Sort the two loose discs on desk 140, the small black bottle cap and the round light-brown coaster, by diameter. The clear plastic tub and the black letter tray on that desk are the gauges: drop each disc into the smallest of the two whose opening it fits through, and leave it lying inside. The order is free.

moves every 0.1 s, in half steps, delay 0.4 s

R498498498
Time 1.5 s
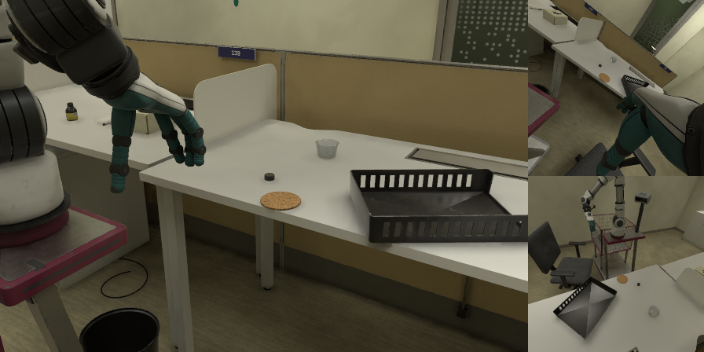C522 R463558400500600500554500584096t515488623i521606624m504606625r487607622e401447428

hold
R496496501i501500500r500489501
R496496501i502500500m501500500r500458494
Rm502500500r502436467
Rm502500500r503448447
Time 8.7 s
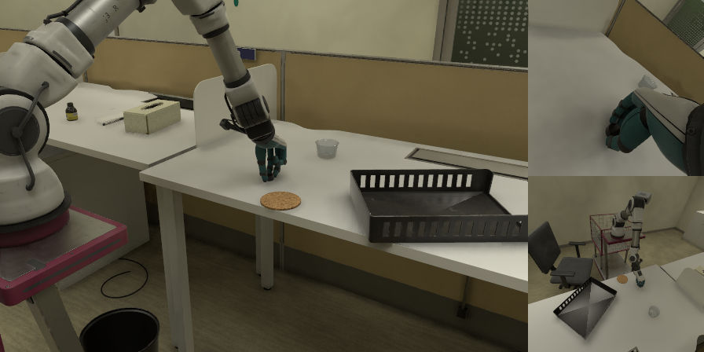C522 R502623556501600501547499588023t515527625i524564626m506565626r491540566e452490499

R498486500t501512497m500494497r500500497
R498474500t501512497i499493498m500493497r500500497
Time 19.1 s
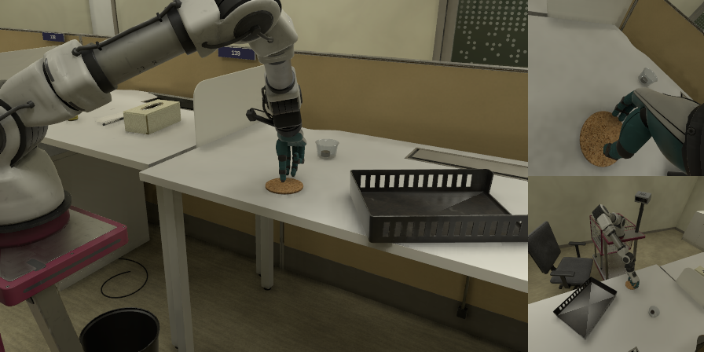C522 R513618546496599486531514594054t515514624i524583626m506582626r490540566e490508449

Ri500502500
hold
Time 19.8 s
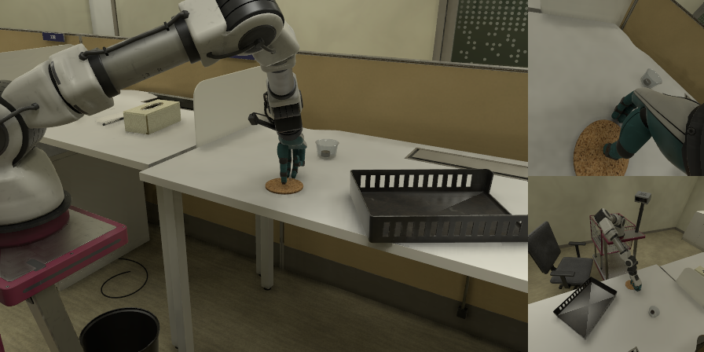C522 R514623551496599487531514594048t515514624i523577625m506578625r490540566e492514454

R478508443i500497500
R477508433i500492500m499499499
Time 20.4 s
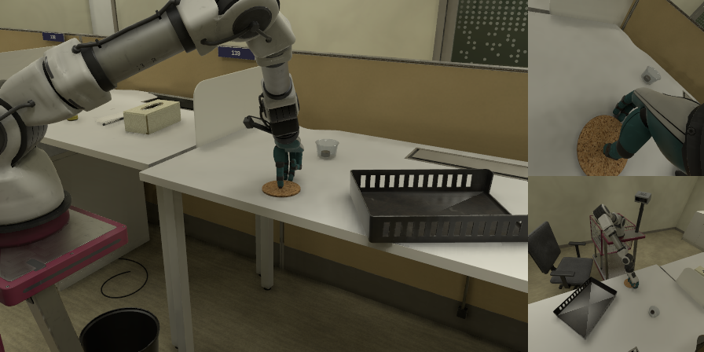C522 R511622542496599488531513594056t515514624i524588625m507581626r490540566e490508450

R478506439i499491500
R480504451
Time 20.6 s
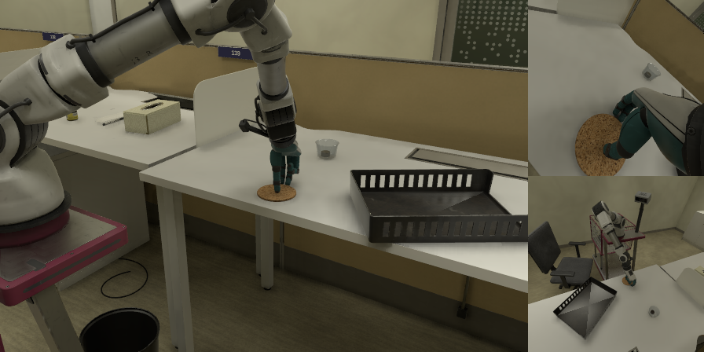C522 R509622535496599488531513594054t515514624i524586625m506580625r490540566e488504447

R484502466e497494482
R491494485i500499500e503502481
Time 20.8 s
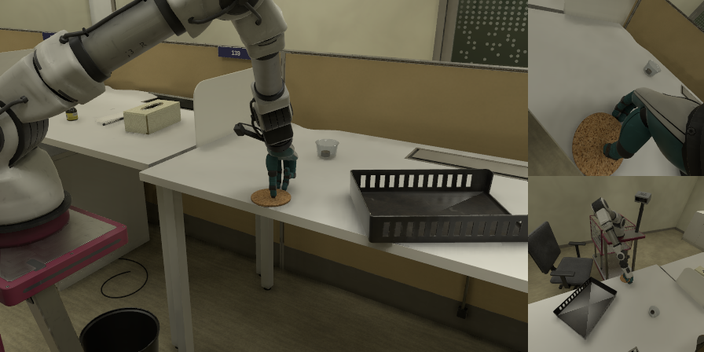C522 R506623528496599487531513594051t515514624i524580625m506580625r490540566e486499444

R495484495500502500500i500501500e499498484
R491482481506502497500i500505500e493490473
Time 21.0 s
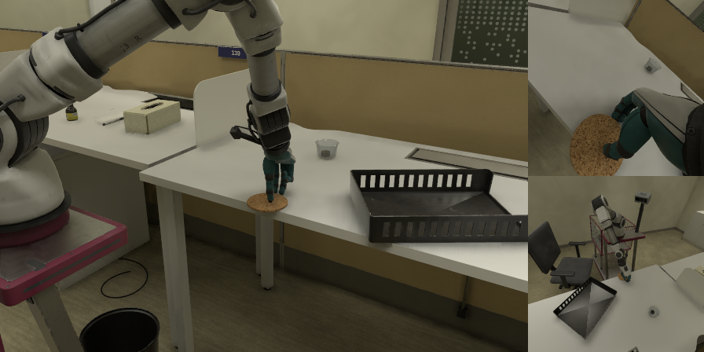C522 R505623522496599487531514594049t515514624i524576625m506579625r490540566e484496442

R481488459512500496500i500505500e506510424
R474496441517498495500i500504500
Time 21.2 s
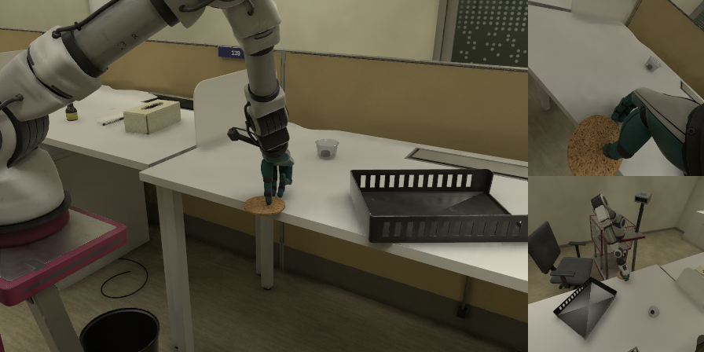C522 R504622519496599486531515594048t515514624i523573625m506579625r490540566e484495440

R475502433525500492500
R478506439531500491500
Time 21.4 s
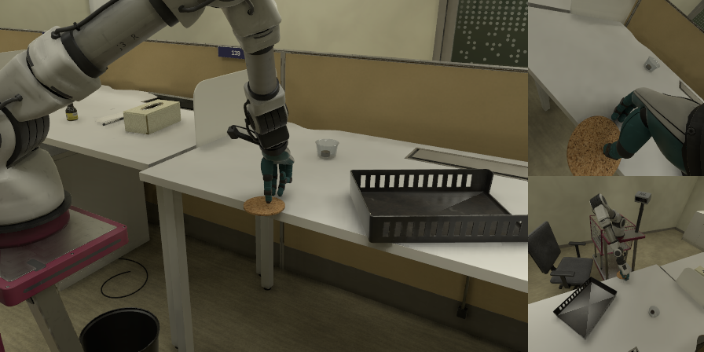C522 R504621518497599488531513594048t515514624i523575625m506579625r490540566e483494437

R479508447535500488500
R484512464536500488500
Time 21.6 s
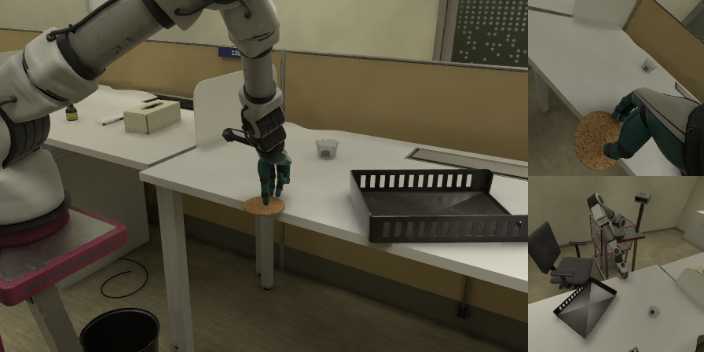C522 R502620514498600492531508595050t515514624i523578625m506579625r490540566e484495431

R490512479536500488500e462674369
R494514491536498488500
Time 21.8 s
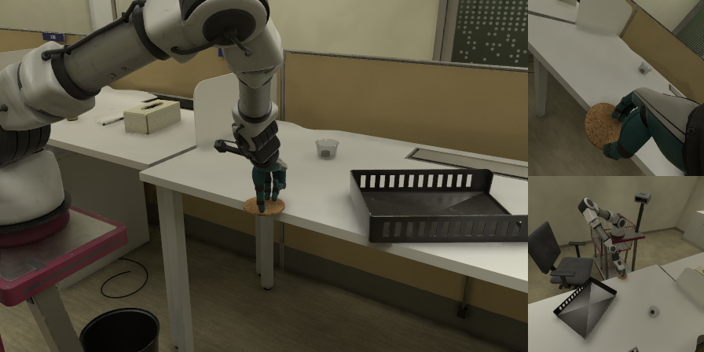C522 R500621507501600502532498595050t515514624i523579625m506579625r490540566e487505411

R496516499536500488500
R499514508535500488500
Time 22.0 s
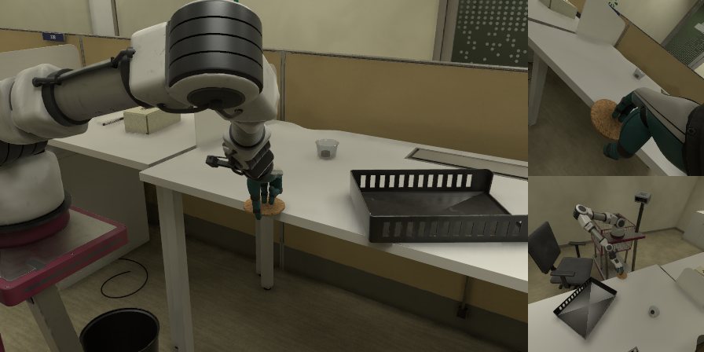C522 R498623502506598518531481593050t515514624i523579625m506579625r490540566e484530383

R503512516535500488500t500505500i500495500m500496500
R506508521535500488500m500495500
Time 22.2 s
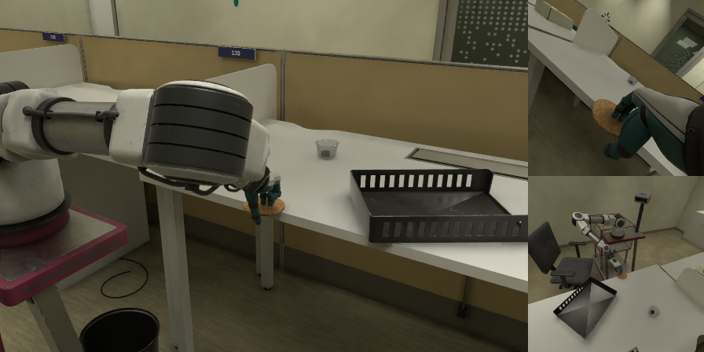C522 R498624501509595528530470591050t515514624i523579625m506579625r490540566e482539377

R506504525535500488500t500505500i500495500
R503500518523500492500t500504500i500495500m500495500
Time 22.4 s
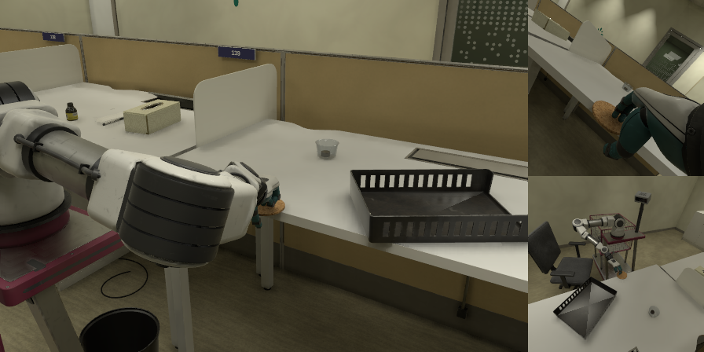C522 R498625502513590541529457586050t515514624i523579625m506579625r490540566e476557368

Rt500504500m500496500
Rt500504500
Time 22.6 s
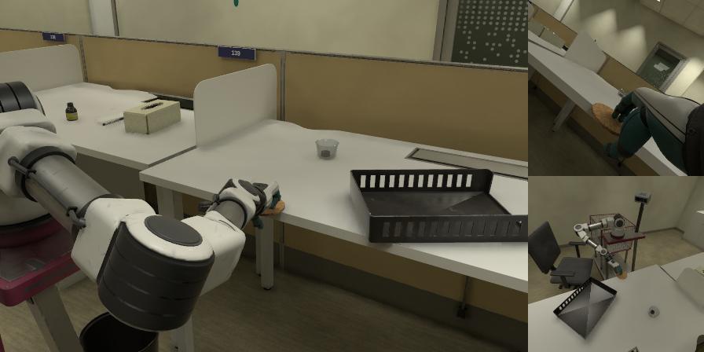C522 R499626505518582555526442577044t515517624i523575625m506576625r490540566e467581363

Rt501507499i500497499m500497499
Rt501510498i500495499m500496499r500501498
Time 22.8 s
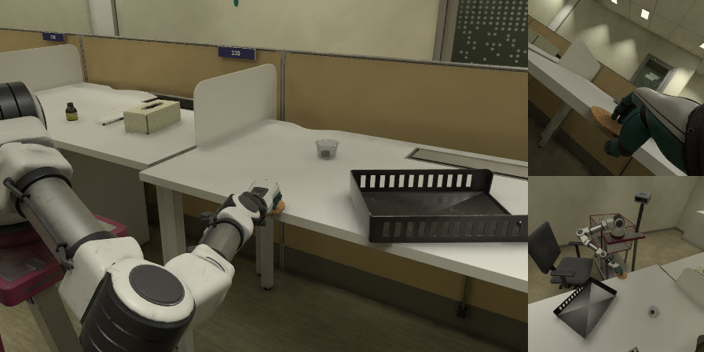C522 R500627508520576562524435572041t515519624i523574625m506574625r490540566e464589363

Rt500505499i500497499m500497499r500500497
R498498500t500503500i500497500m500496500r500500497
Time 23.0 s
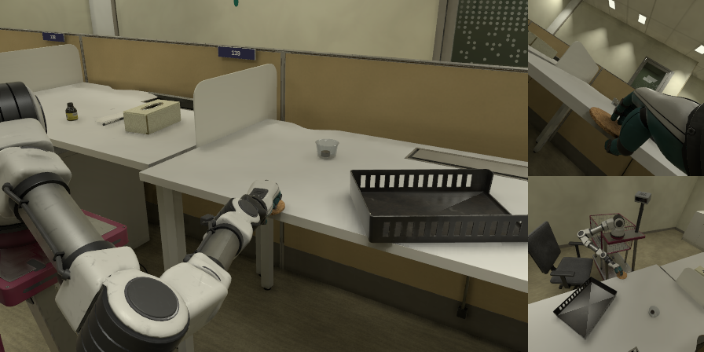C522 R500627508521575563524434571035t515521624i523571625m506571625r490540566e462593364

Rr500500497
R498500500
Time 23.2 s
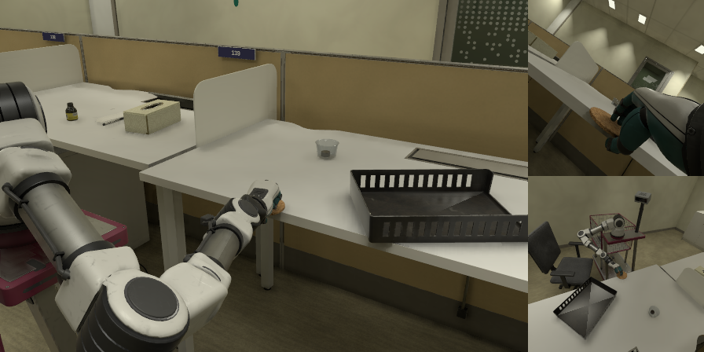C522 R500627508521575563524434571031t515525624i523570625m506571625r490540566e462593364

Rt500503499r500501498
Rr500501498
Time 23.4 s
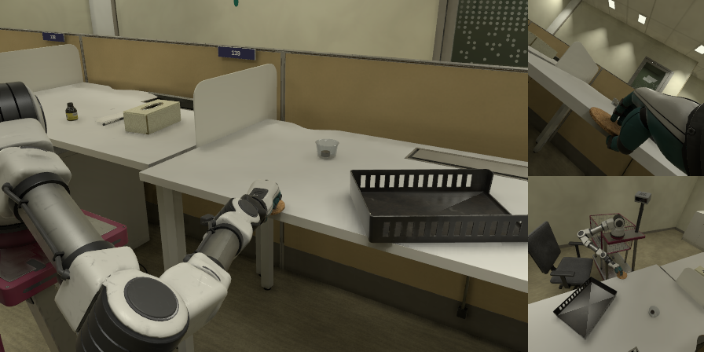C522 R500626508521575563524434571028t516527623i524568625m506570625r490540563e462593364

Rt500501500i500499500m500497500r500501498
R498498502t500503500i500498500m500496499
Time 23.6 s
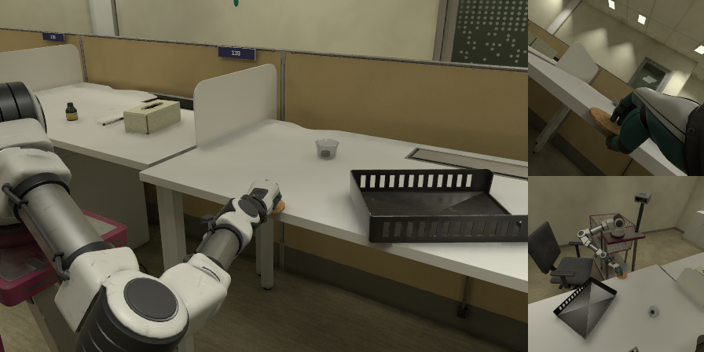C522 R500626508521575563523434571028t515526624i524568625m506570625r490541562e462593363

R501494504
R501490504r500500501
R498486502t500505499i499496499m500495499
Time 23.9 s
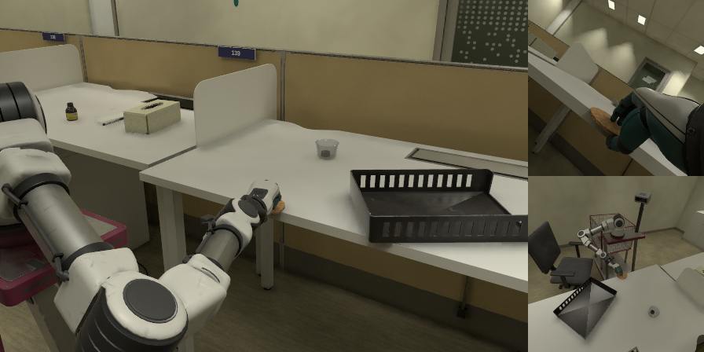C522 R500626508521575563523433571028t516527623i524568625m506570625r490541560e462594363

R498480502t500506499i499495499m500495499r499500500
R498476502t500507498i499494499m500496499r500500499
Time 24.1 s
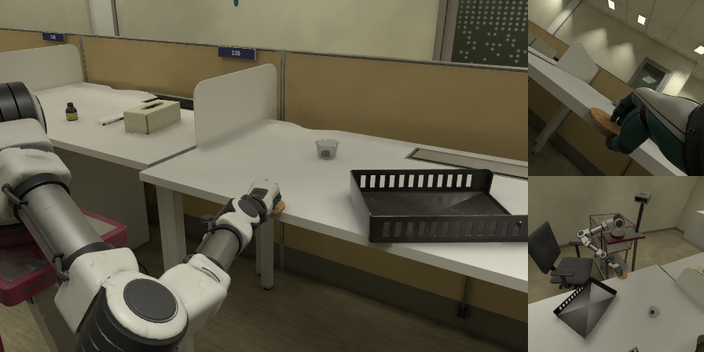C522 R500626508521575563523433571028t515526624i524568625m506570625r490542559e462594364

R499472506t500507498m500496499r500500498
R500468510t500507498i500496499m500496499
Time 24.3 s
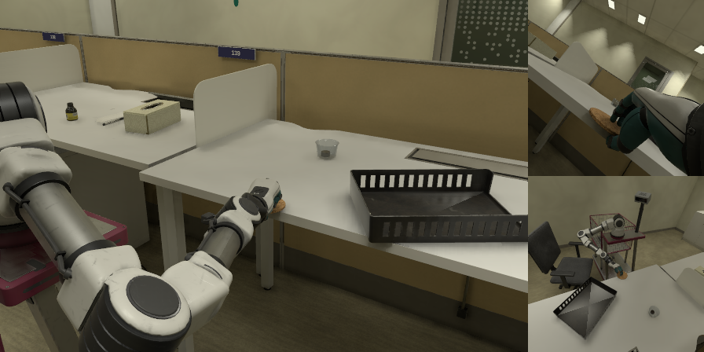C522 R500625509521575563524434571025t516528624i524567625m506568625r490542560e462593364

R502464514t501506499i500496499m500496499r500501498
R505464517t501505499m500497499r500501498e518488511
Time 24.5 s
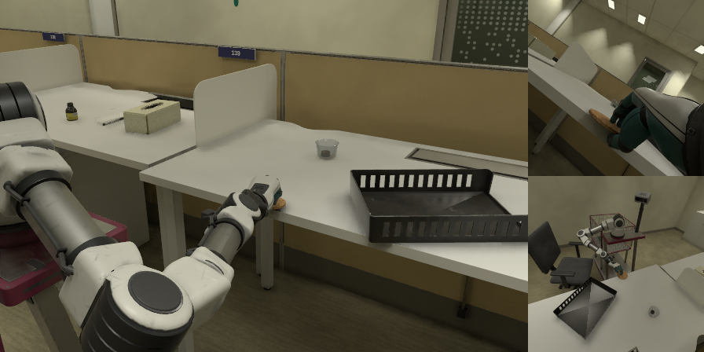C522 R500623509521575563524434571018t516531623i523564624m506565624r490542560e463591364

R503470518i500497500m500497500e516492513
R502478514t500504499i500497500m500497500
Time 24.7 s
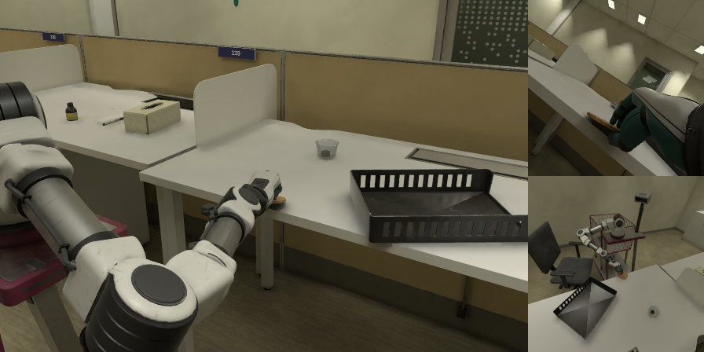C522 R500621510521575563524434571012t516535622i523561624m506563624r490542559e465589364

R502484510r500500499
Rt500504499i500496499m500497499
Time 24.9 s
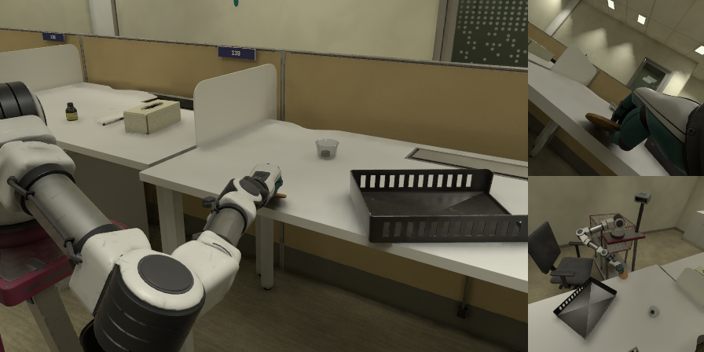C522 R501616512521575563524434571006t516539621i523559623m506560623r490543557e468586366

Rt500505499m500496499
Ri499496499
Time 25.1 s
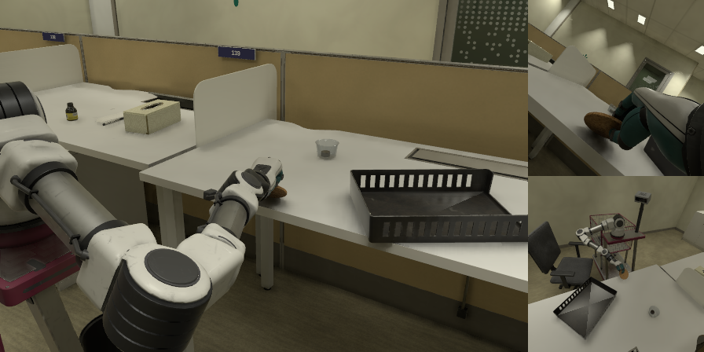C522 R502614514520575563524434571004t516540621i523558624m506559623r490543557e470585367

hold
R504492499t500508498i499495499m499496499
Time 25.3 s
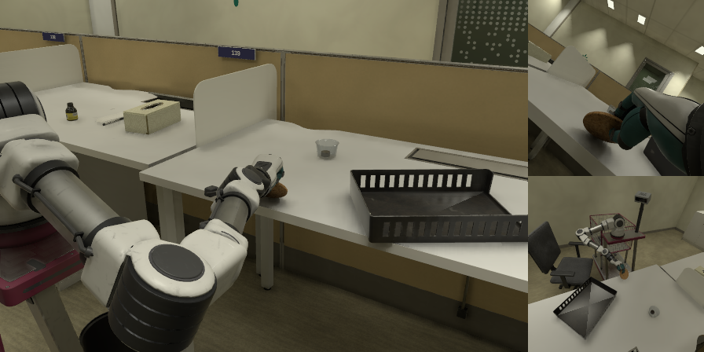C522 R502613514521575563524434571003t516540621i523558624m506559623r490543556e470585368

R518478497t500508497m499496498
R534460496t501509497i499494498m499495498
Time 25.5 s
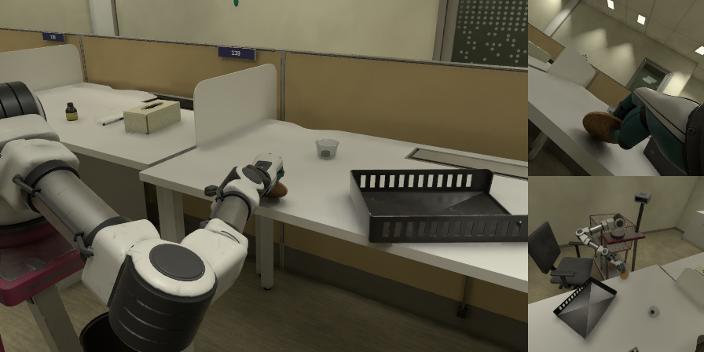C522 R502613514521575563524434571003t516540622i523557624m506558624r490543556e470585368

R552442497t501509497i499493498m500494498
R566428497496504501500
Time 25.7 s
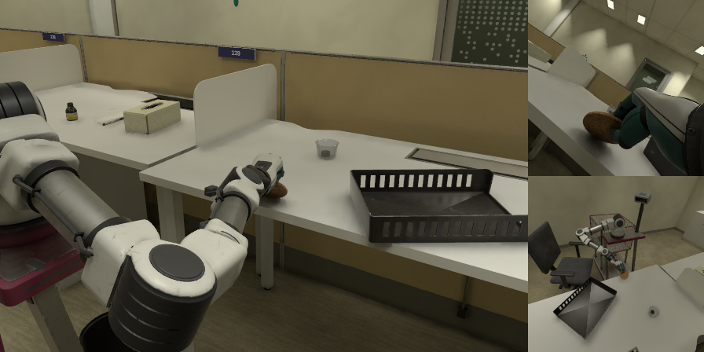C522 R502613514521575563524434571002t516540622i523557624m506558624r490543556e470584368

R576424495492508503500t501510497
R583430496492510503500m500494497
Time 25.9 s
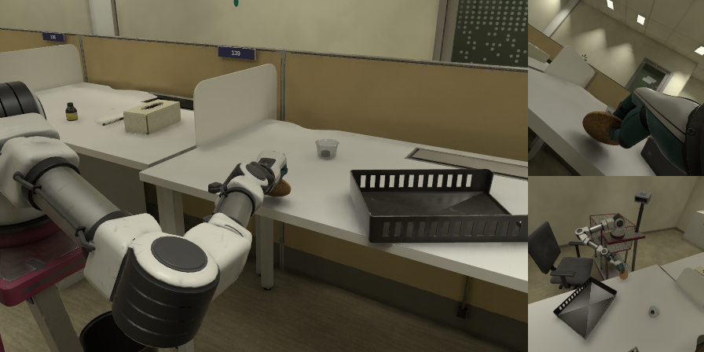C522 R505611514521575563524434571002t516541622i523557625m506558624r490543556e471582368

R590436495490512504500
R593450497489512506500t501511496i499492497m500493497
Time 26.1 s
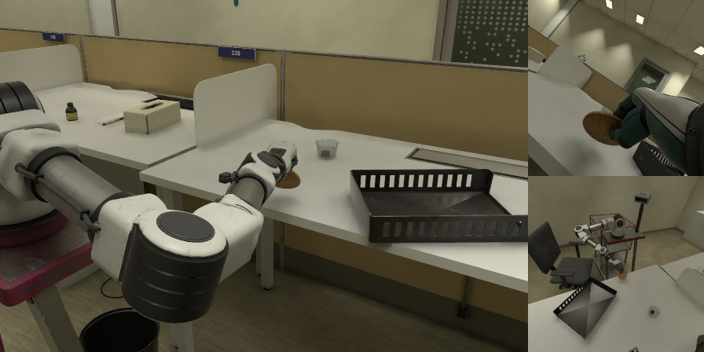C522 R512604514521576562524434572002t516540622i523557625m506557624r490543556e474575368

R601460495489514506500
R605470495489516506500
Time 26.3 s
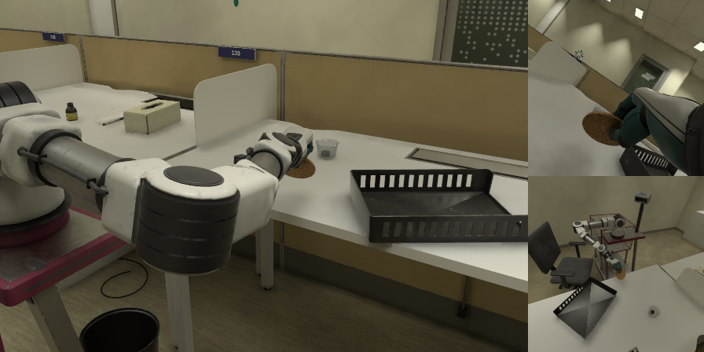C522 R521596513521578559527437573002t516540622i523557625m506557624r490543556e478561370

R607482494489516506500
R608488494487514504500
